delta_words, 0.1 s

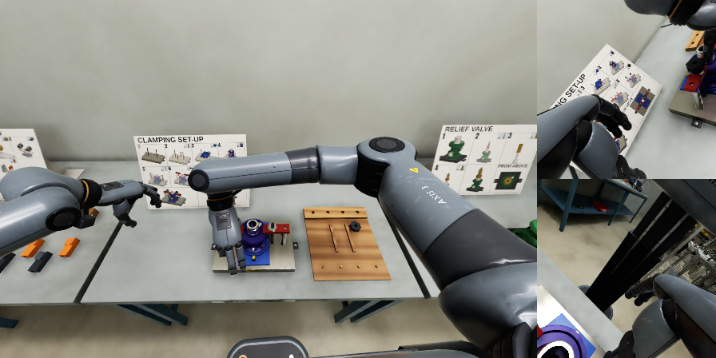R -90 531 238, 1 100 0, 19 0 -98, 96, tips 24 -6 124, 29 106 123, 6 107 124, -13 40 67. L -347 464 308, 0 100 0, -47 0 -88, 57, tips 17 -10 124, 27 -84 125, 6 -84 125, -13 -40 67. Base. Head -4 47. Camera 687, 0 73 68, 100 0 0

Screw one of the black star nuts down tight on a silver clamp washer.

R left 20 away 1 ccw 1 close 1t491497499i500500500m500500500r500500500 L left 2 tipaway 0 close 1t500501500i500500500m500499500r500500500 B500500501 E500500
